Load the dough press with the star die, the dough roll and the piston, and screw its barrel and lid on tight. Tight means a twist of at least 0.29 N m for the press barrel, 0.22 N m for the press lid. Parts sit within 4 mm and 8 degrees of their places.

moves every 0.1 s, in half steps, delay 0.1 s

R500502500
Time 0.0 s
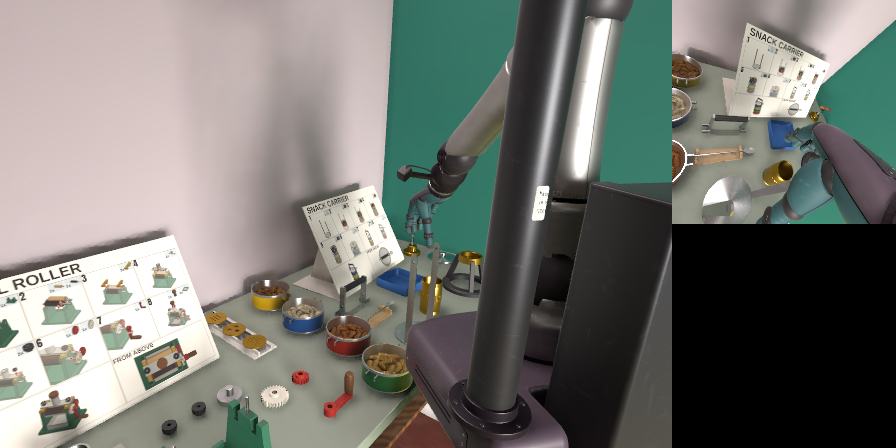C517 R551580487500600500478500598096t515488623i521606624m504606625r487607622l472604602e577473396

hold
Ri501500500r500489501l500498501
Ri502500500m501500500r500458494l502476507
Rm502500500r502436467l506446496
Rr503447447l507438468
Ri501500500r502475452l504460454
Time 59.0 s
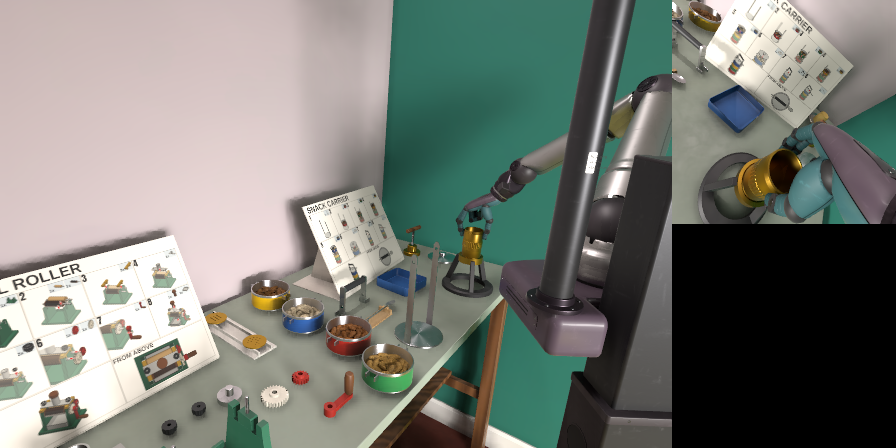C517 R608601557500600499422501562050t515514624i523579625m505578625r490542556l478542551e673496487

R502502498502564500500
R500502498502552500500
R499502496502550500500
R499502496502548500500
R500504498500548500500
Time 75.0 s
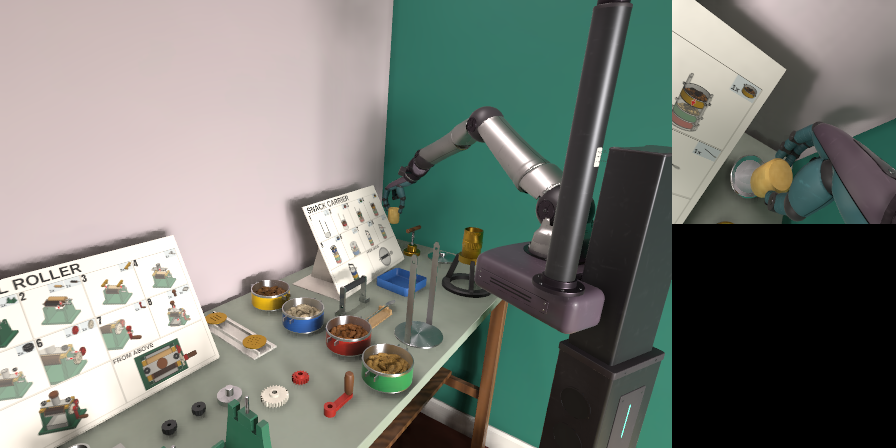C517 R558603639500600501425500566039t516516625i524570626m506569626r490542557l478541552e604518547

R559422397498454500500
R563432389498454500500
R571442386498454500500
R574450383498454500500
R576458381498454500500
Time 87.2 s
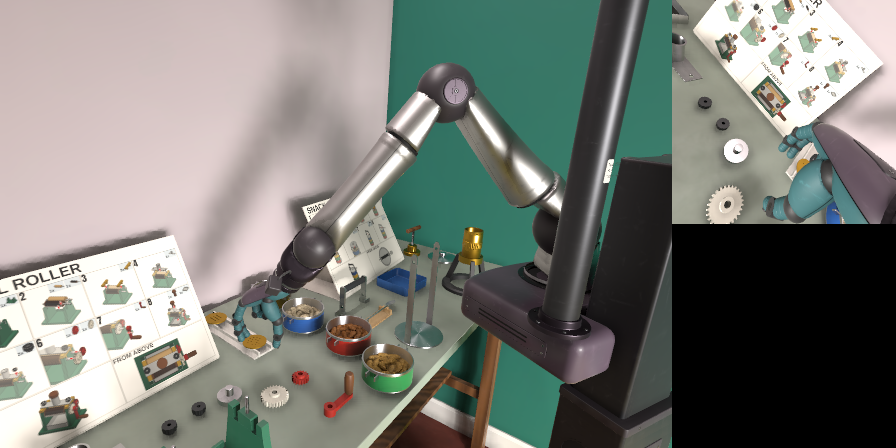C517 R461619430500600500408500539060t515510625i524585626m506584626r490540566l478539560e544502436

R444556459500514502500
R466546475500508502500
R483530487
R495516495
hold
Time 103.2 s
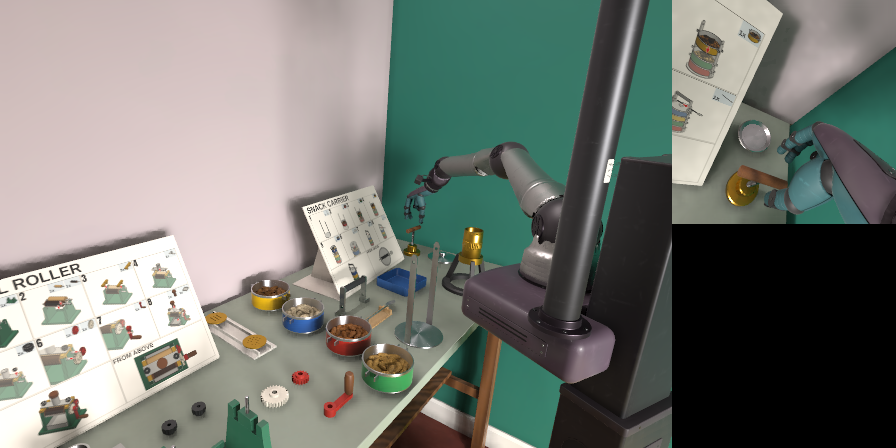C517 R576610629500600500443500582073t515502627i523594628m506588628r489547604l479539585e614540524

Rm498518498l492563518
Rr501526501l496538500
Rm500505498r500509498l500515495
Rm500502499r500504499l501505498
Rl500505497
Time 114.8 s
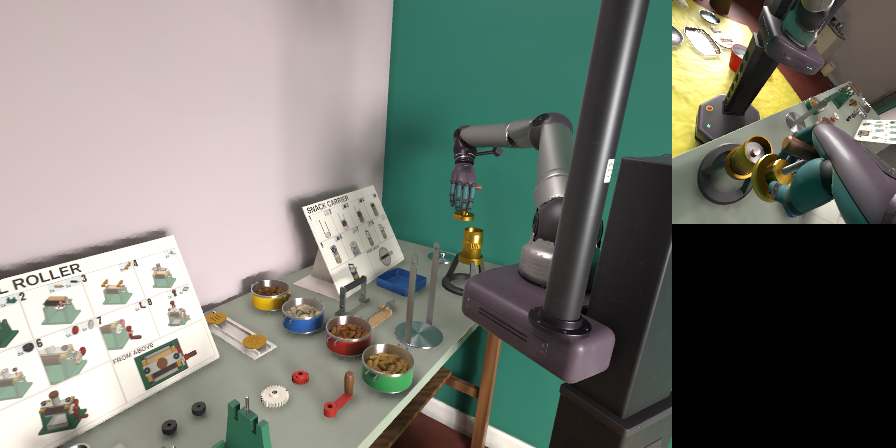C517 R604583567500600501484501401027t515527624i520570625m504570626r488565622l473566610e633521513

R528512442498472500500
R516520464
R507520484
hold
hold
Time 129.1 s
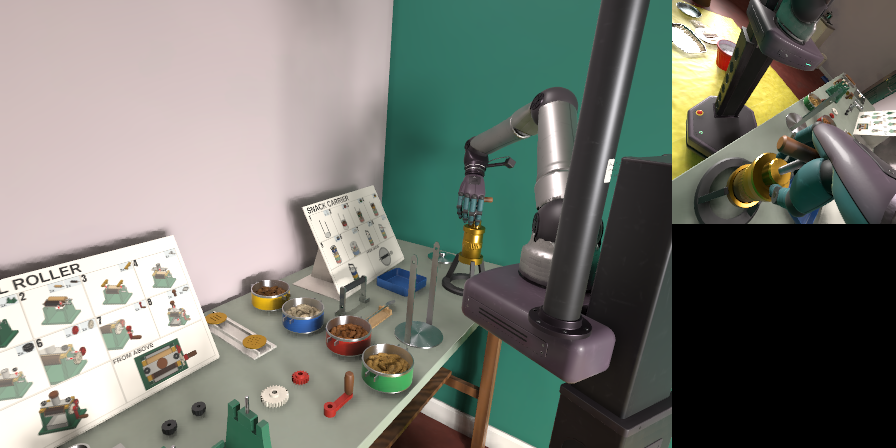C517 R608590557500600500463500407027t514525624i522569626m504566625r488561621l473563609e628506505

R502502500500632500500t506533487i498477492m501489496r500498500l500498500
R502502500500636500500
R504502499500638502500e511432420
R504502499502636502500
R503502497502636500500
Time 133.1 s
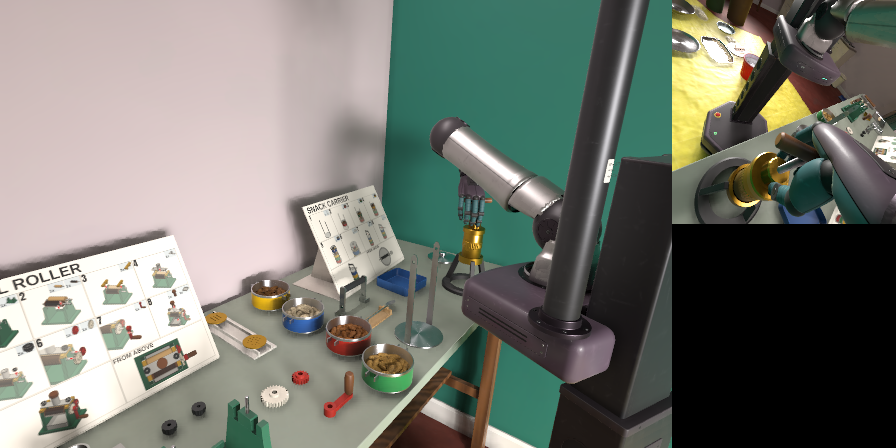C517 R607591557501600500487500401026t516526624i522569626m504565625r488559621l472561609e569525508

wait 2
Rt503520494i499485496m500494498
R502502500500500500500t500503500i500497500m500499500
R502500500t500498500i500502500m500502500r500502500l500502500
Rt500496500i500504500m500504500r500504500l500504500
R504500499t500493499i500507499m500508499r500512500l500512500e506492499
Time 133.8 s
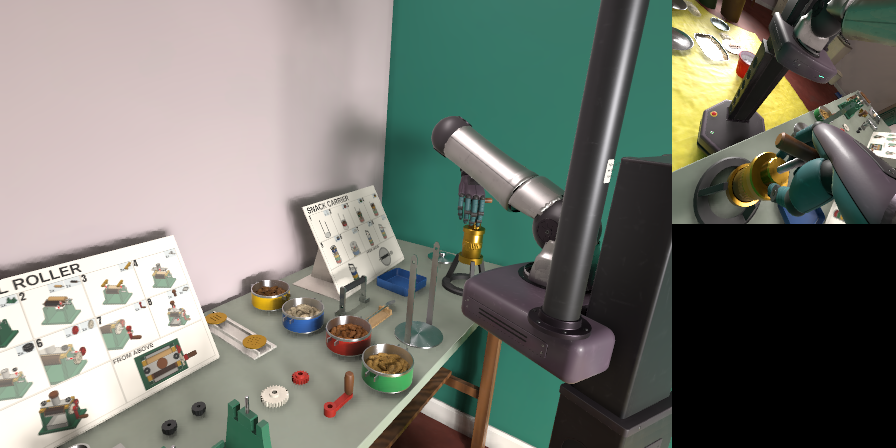C517 R608590557500600500486500401030t516524624i522572626m504567626r488560621l472562609e571524508

R503496497t500481499i499519498m501516499r500525500l500522501e508488498
R502486498t500484500i499515499m500518499l498523500e513476495
R502472498i499509499m500514500r500516500l500516499e521464491
R500450500m500506500e538442485
R502434500t499500500i500499500e559424481
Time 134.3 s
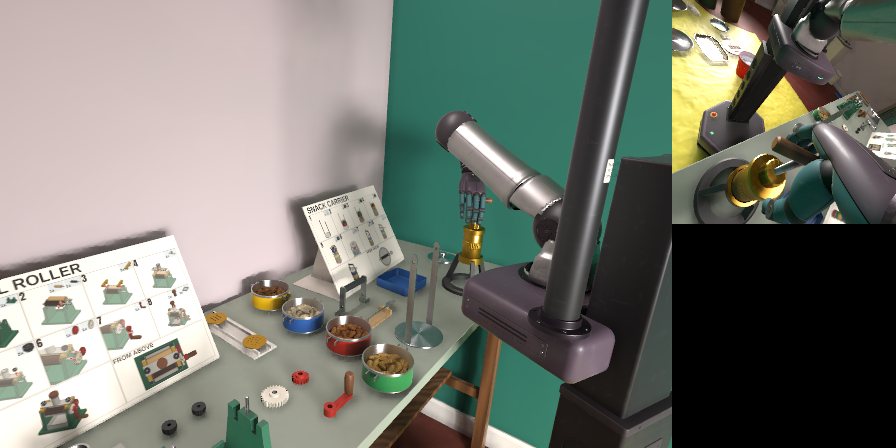C517 R608587557500600500486500401066t516506624i521588625m504586625r488586622l471588610e573521507

R500420500500490500500e574410473
R502416498500476500500e583410467
R499424496500450500500i500499500e557426463
R501438496500424500500
R499464496500394500500
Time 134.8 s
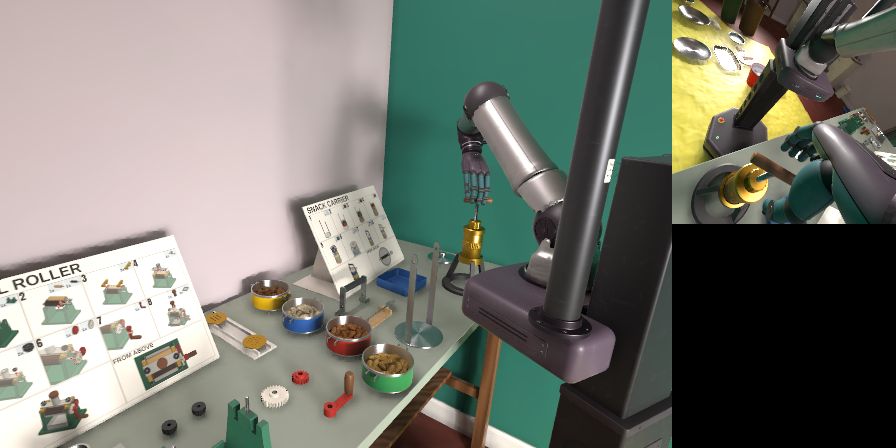C517 R608570557500600500510500400065t515507624i521587625m504587625r488587622l472589609e587502500

R499486496500370500500
R501498496500354500500
R503502495500348500500
R505502495500346498500
R505502495500346498500
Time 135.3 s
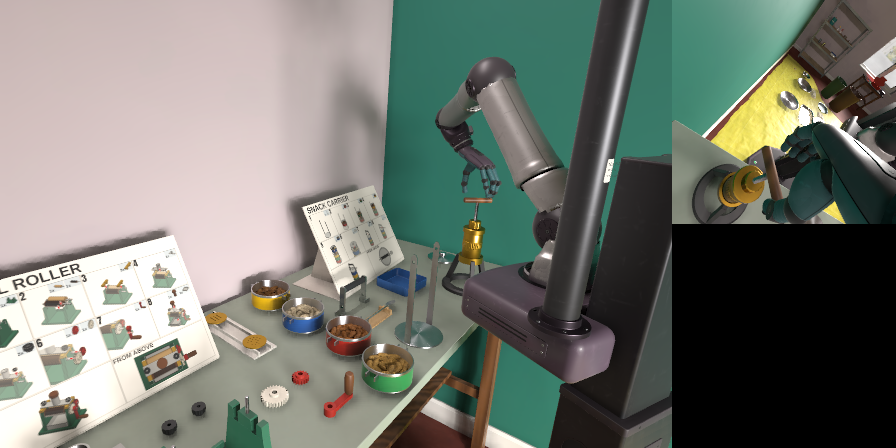C517 R608568557499600500584501446065t515507624i521587625m504587625r488587622l472589609e582492487

R503502495500346498500
R503504495500346500500
R502504498500346500500
R503504495500350500500
R501504496502370500500
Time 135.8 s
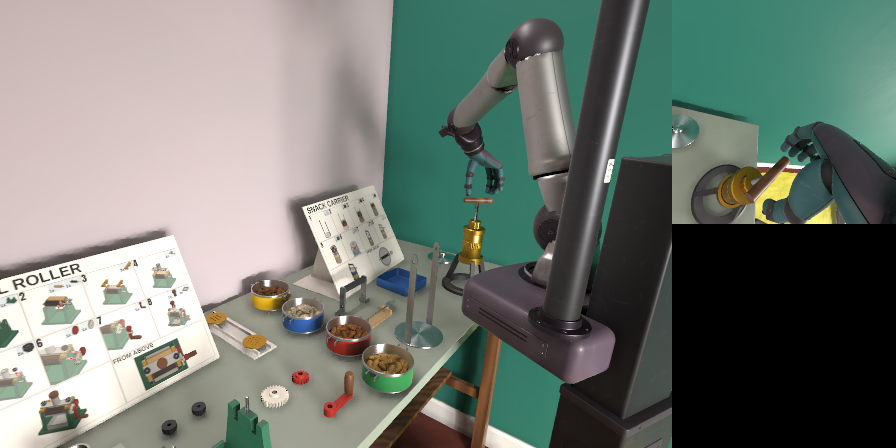C517 R608567557500600499579501561065t515507624i521587625m504587625r488587622l472589609e596476460

R503504495502392500500
R502506498502410502500
R504506499500418502500
R504506501500426502500
R506504501502430502500
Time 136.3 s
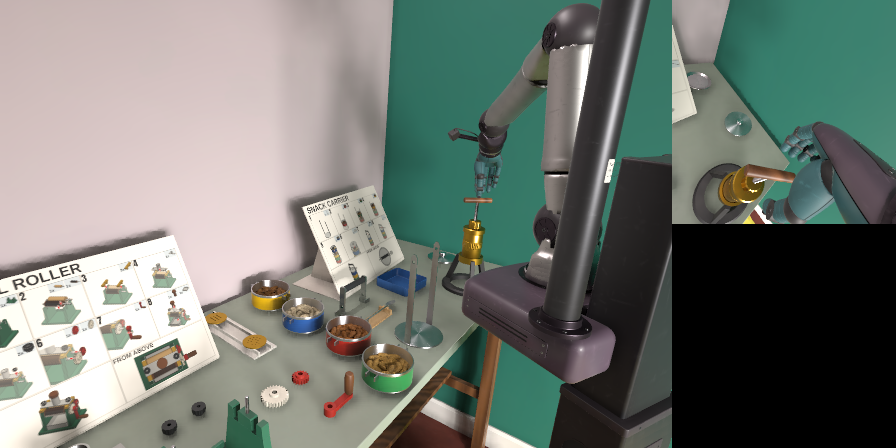C517 R608567556500600499521501598065t515507624i521587625m504587625r488587622l472589609e606473452

R504504501502432502500
R504504501502432502500
R503504503500428502500
R502504502500420502500
R501504504500414502500
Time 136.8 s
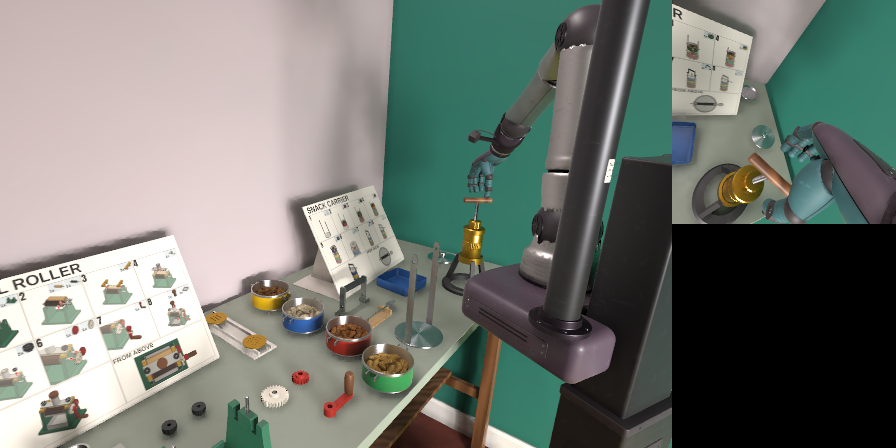C517 R609567556500600499476501597065t515507624i521587625m504587625r488587622l472589609e611473454

R500504502502402502500
R499504504500384502500
R500506502500364502500
R500504502498352502500e572554611
R502506500498348502500
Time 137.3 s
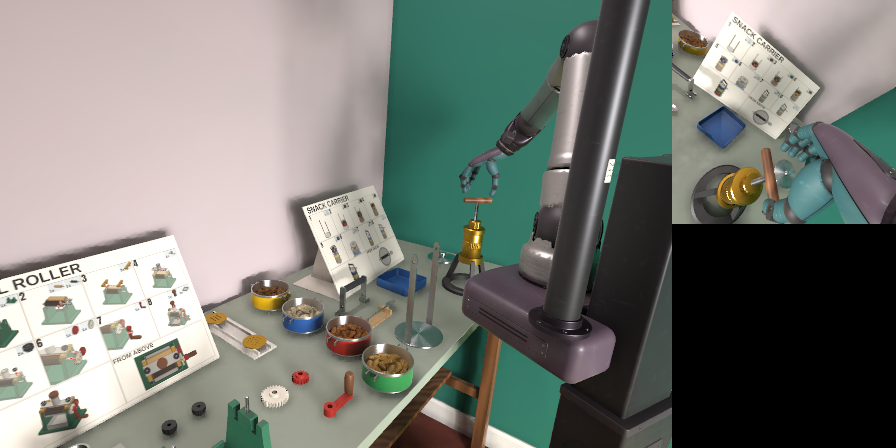C517 R608567557501600500413501550065t515507624i521587625m504587625r488587622l472589609e621477466

R502506500498346502500
R502506498498346500500
R502506498498346500500
R502506498498348498500
R499508496498348498500
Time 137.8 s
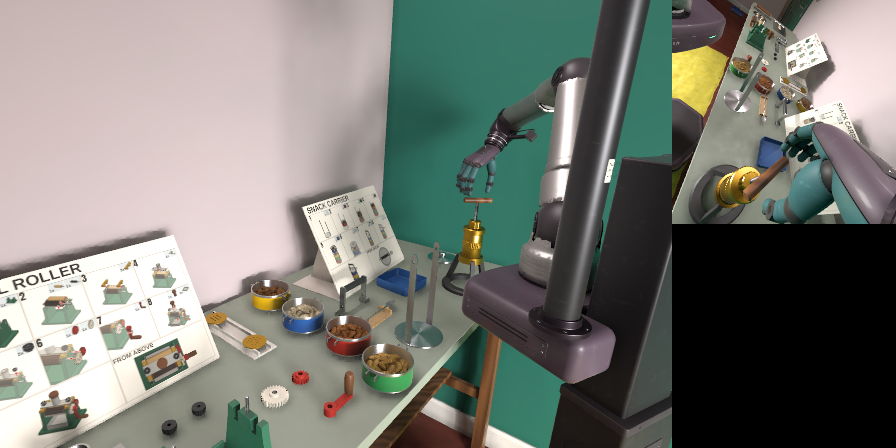C517 R608567557499600501418500443065t515507624i521587625m504587625r488587622l472589609e631491489

R499516494497354497500
R498536492497370497500
R500560492499394496500
R499582494499424496500
R499594496500452498500
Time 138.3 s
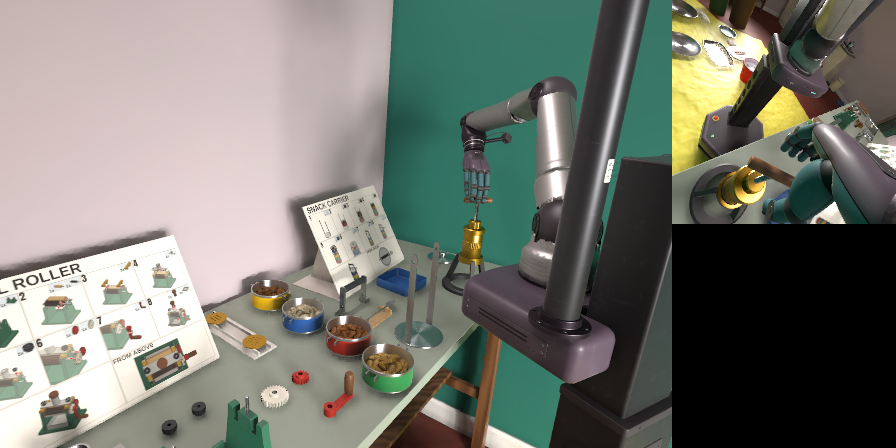C517 R608575556499600500502500400065t515507624i521587625m504587625r488587622l472589609e624501502

R502594500500474498500
R504582501
R504560499
R500538500
R500520498
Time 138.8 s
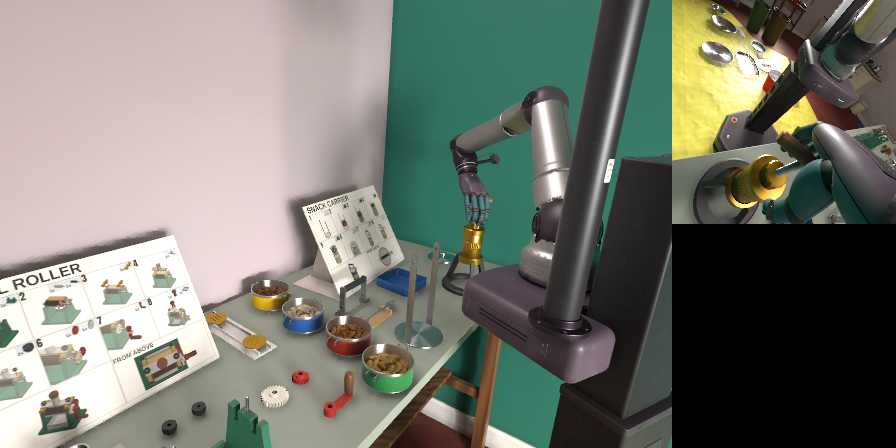C517 R608590557500600500514500401065t515507624i521587625m504587625r488587622l472589609e623506506

hold
hold
hold
R500502498500502500500t500505500i500495500m500497500r500497500l500498500
R500502498500504500500t500513500i500487500m500488500r500488500l500489500
Rt500513500i500487500
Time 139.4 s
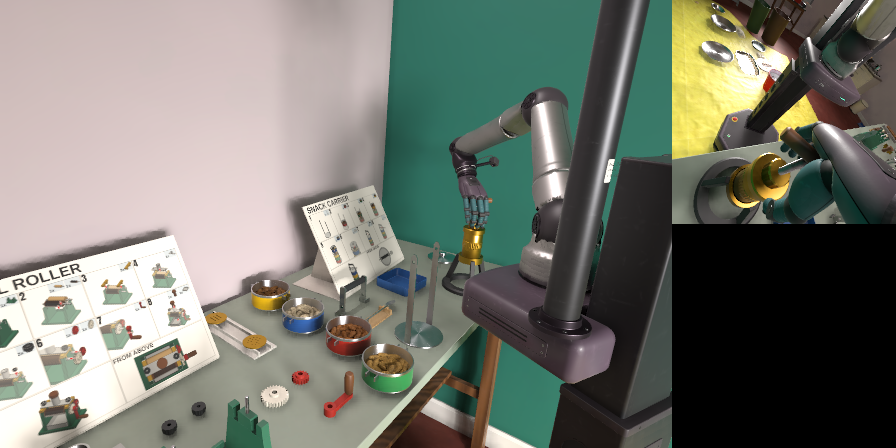C517 R608591557500600500513500401061t515509624i521584625m504585625r488586622l472587610e623506507

R502504500500504500500t500511500i500488500m500488500r500488500l500490499
R502504500500504500500t500510500i500489500m500488500r500488500l500490500
R502502498500508500500t500509500i500489500m500488500r500488500l500488500
R500502498500520500500t500509500i500501500m500490500r500494500l500489500
R498504500500536500500t500499500i500499500m499500500r500495500
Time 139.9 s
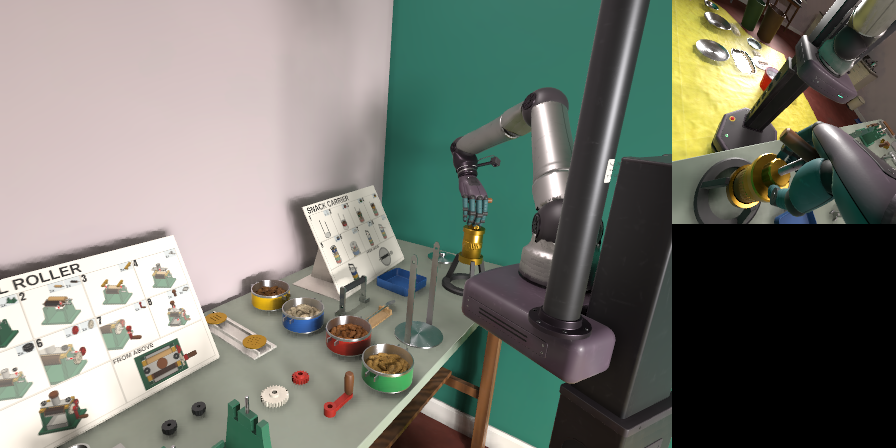C517 R608590557500600500509499400030t515523625i521569626m504567626r488566622l472569609e624506507

R498504502500560500500t502512497i499492498m500498499
R501504504500582500500t503522493i499485496m500495497
R503504503500606500500t503525492i499484496m501493497
R504504501500624500500t504521494m500494498
R504504501502636500500t504523492i499483495m500494497e539454446
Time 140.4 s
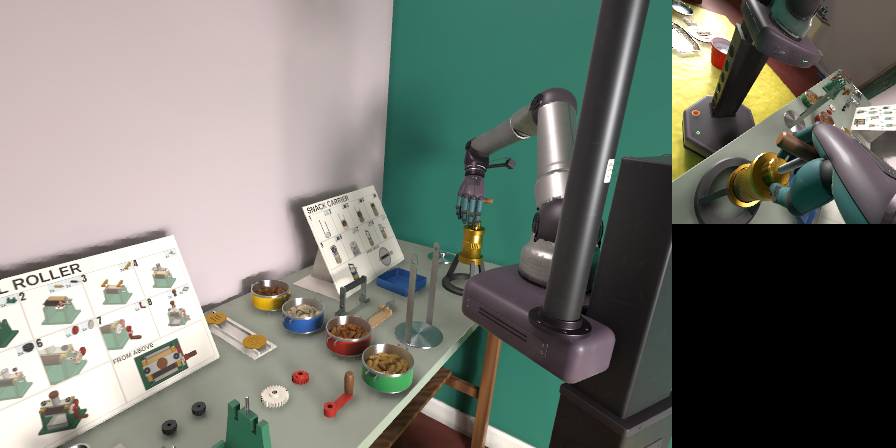C517 R608591557501600499457500410027t513526624i521570626m504566625r488562622l472564609e628506506

R504504499502640500500t505527490i499481494m500493497
R504504499502640500500t505530489i499479494m501492497
R503504497502640502500
R503504497502640502500
R501504496502640500500t506530489
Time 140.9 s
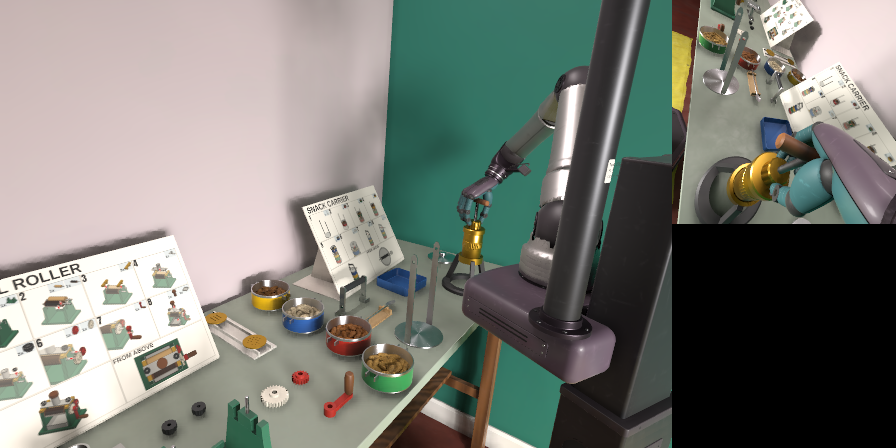C517 R609591558500600499400500498026t513526624i522569626m504565625r488562622l472564609e634492489

R501504496500640500500
R501504496502640500500
R501504496502640500500
R501504496502636498500
R501504496502612498500
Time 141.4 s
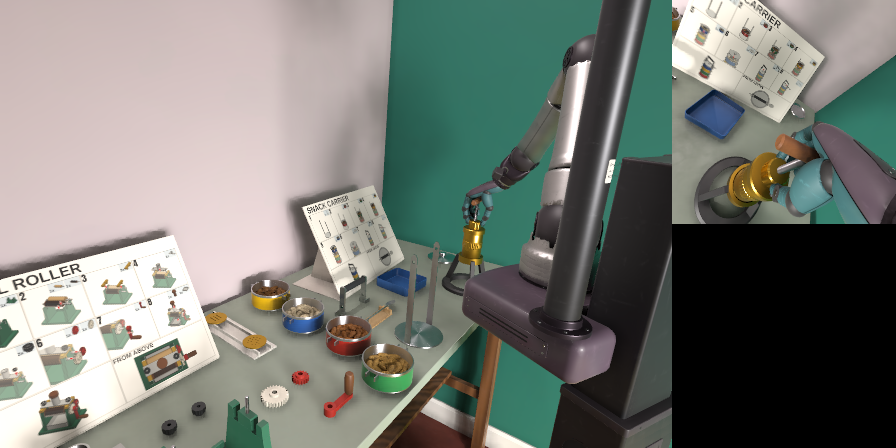C517 R609591557500600499438500578026t513526624i522569626m504565624r488562622l472564609e627482475

R499502496502584498500
R499504496502562498500
R497504497500552498500
R498504498500550498500t507530488i498480493m500494498
R498504498500550500500e407502496
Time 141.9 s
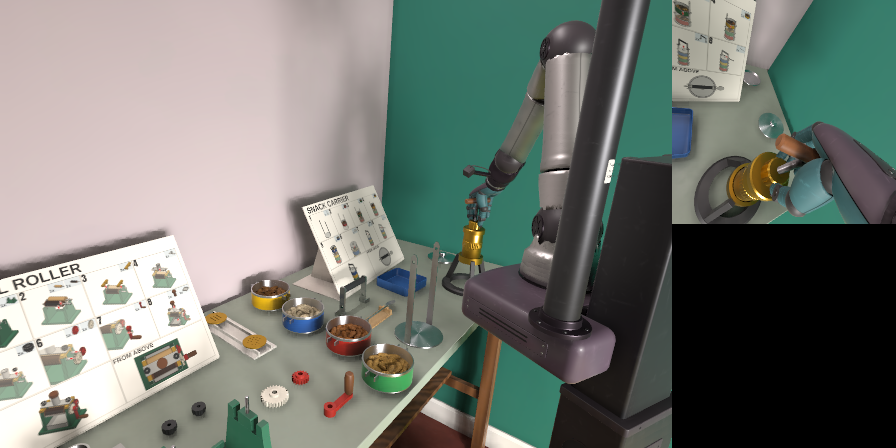C517 R609591557500600499491501600026t513526624i522569626m504565625r488562622l472564609e612477468

R498504498500550498500
R498504498500548498500e390514496
R498504498500548498500
R498504498500548498500e386530495
R498504500500552498500
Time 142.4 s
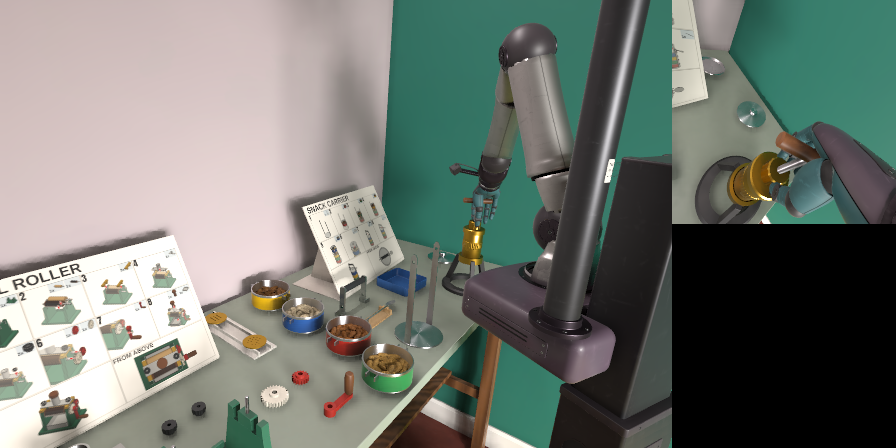C517 R609591556499600499530501595026t515526624i521570625m504565625r488562622l472564609e586480467

R498506500500568498500e348566497
R498506500500586498500
R496504499499606496500
R496504501499622496500
R496504501499632496500
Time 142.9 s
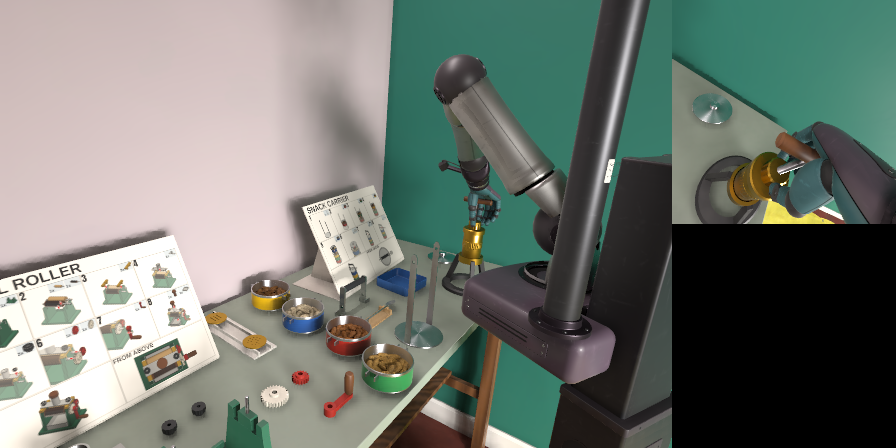C517 R609591556499600500576501565026t515526624i521569625m504564624r488562622l472564609e560493467

R497504503500638498500
R497504503500640498500
R497504503498640498500
R498504502498638498500
R499504504498634500500
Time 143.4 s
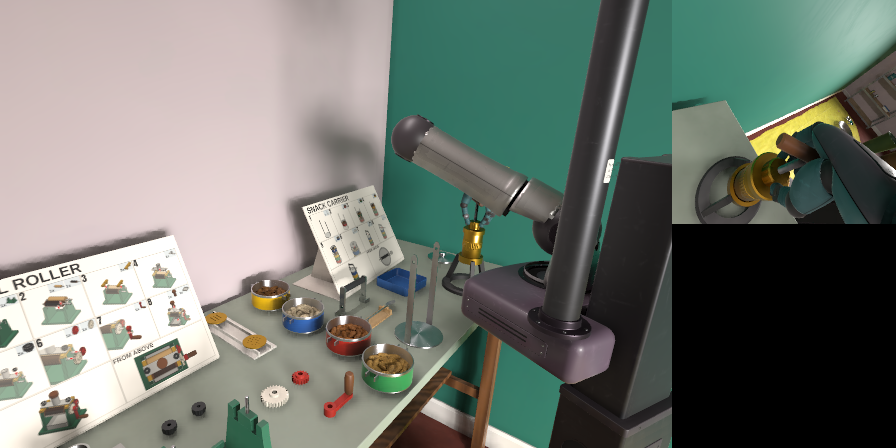C517 R608591556500600501593500462026t514527623i520570625m504565625r488562622l472564609e544526485

R500504502498626500500
R502504502498616500500
R502504502498604500500e584492573
R504504501498592502500e583474557
R504502499498578502500
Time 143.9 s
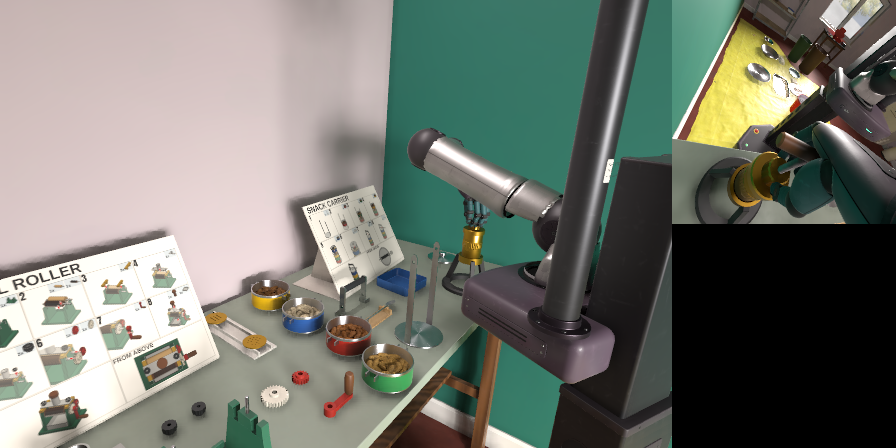C517 R608591557501600500541500409026t513527623i521570625m504566625r488562622l472564609e555531500

R502502500498566502500
R502502500498554500500t511529489i499479493m501492497e548482522
R500502498500542502500
R500502498500530502500
hold
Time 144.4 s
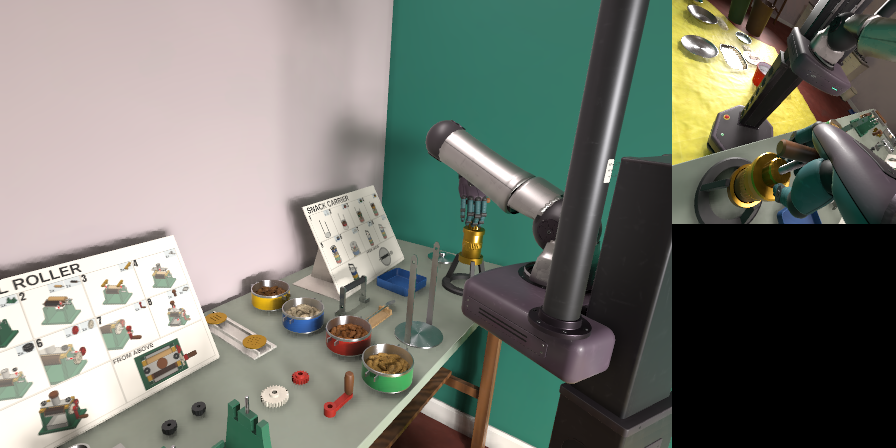C517 R608591557500600499498499400025t510527623i522569625m504567625r488562622l472564609e568526507

Rt514529490m500491497
Rr500497499
Rt515529489i498479493
hold
Rt516532487i498477493m500491497r500501500
R500504500500508500500t516534486i498476492m500490496r500503500
R500504500500514500500t516534485r500502500
R500504500500518500500r500498499e513494505
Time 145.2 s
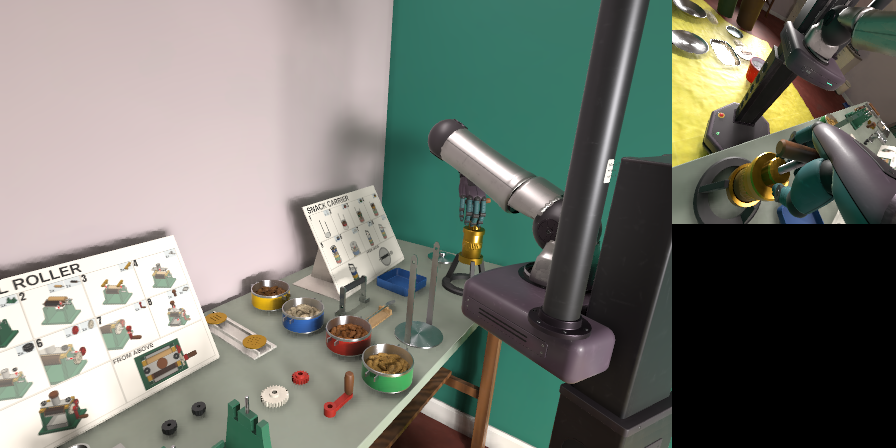C517 R608591557500600499494499400025t511527623i523569625m504566625r488562621l472564609e569526508

R502502500500518500500
R502502498502514500500
Rt516534485i496474491
hold
R502502500500504500500
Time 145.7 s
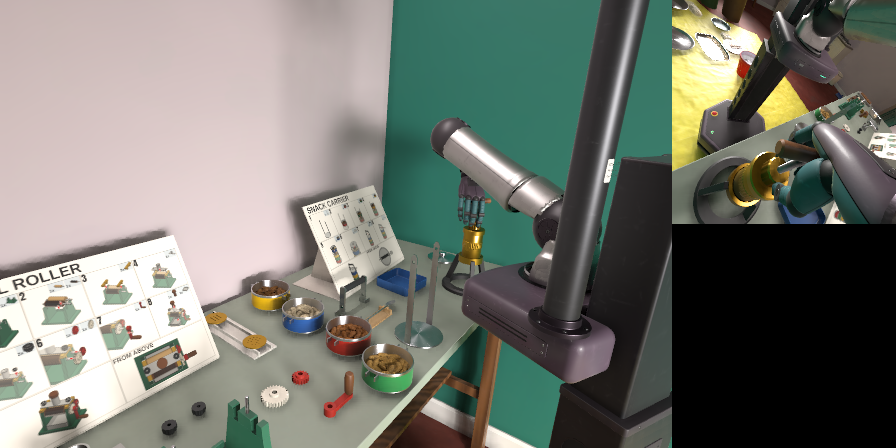C517 R607591557500600500486500401025t512528623i523569625m503565624r488560620l472564609e570525508

Ri499475491m501495498
R508502498
Rt508520494i500486497m500499500
Rt501502500i500499500
R508500498t500498500i500502500m500502500r500502500l500502500
Rt501496500i500504500m500504500r500504500l500505500e508492500
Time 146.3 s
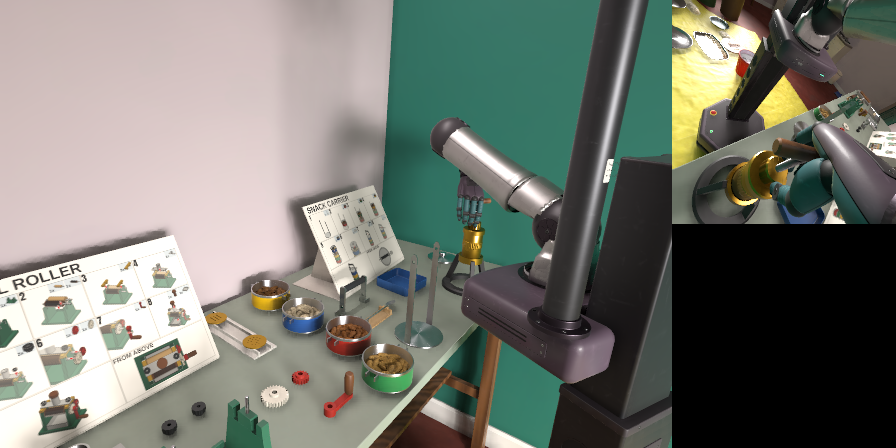C517 R607591557500600500485500401026t513526624i519571626m503562624r488560620l472564609e570525508

R506498499t501490500i500509500m500511501r500515501l500512500
R505498497t502477500i501521499m500523501r500525501l499523500
R503494497500494500500t501480501i501516500m501523501r500526501l499520500
R502486498500482500500t500488500i502508499r500518500l501513499
R502472498500468500500t500498500i501499500m500505500r500507500
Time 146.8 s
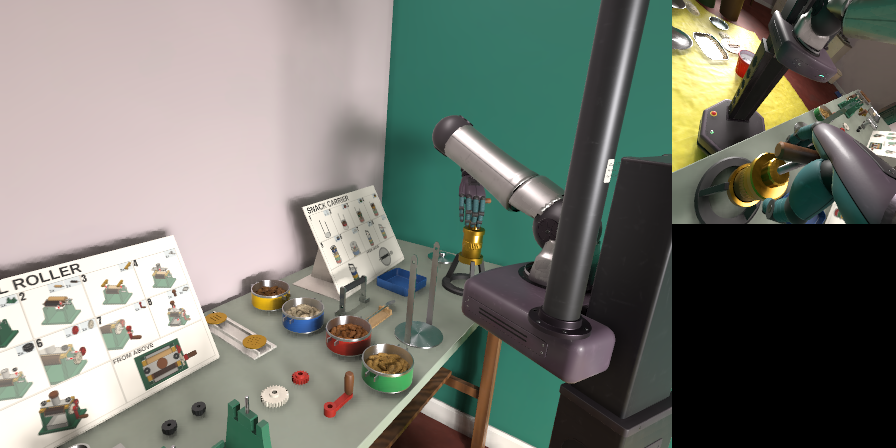C517 R608590557500600500488500401069t515504624i520590625m504588625r487589622l471589609e571523508

R500456500500456500500i501498500r500501500l501502500
R500438500500452500500r500498500
R500422500500454500500e499452469
R500412498498456500500r500499500e511440467
R502406500500456500500e520430463
